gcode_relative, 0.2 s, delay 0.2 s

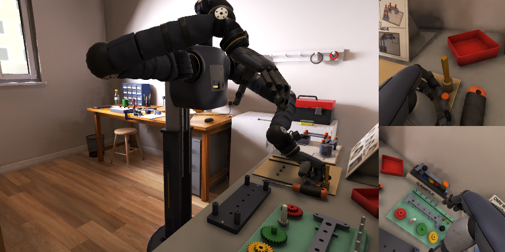R 447 -377 314, 0 0 -100, 100 0 0, 96, tips 15 -12 123, 21 106 124, 4 106 125, -13 107 122, -28 104 102. L 571 -98 3, 32 -34 -88, -76 -65 -3, 2, tips 18 -33 107, 18 -57 108, 6 -44 66, -9 -40 59, -21 -40 53. Base. Camera 646 -942 388, -57 79 -22, 81 59 0

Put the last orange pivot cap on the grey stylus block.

T2 G91 G1 X1.1 Y0.4 Z25.5 A0.0 B0.0 C0.0 S0.1
T2 M100 (thumb) 0.5 1.0 0.7
T2 M100 (index) 0.0 -1.5 1.1
T2 M100 (middle) 0.0 -1.1 1.3
T2 M100 (ring) 0.4 -1.1 0.3
T2 M100 (little) -0.3 -0.1 1.3
